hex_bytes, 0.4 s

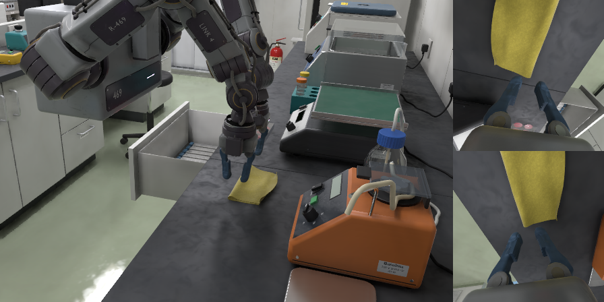R 39 429 832, -1 100 0, 96 1 -28, 22. L 78 429 970, -1 100 0, -96 -1 27, 22. Base. Camera 1343, 2 41 91, 100 -4 0

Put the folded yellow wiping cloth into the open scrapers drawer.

7FD7F68077F08097E4B327FD80680881D805801B23800800800
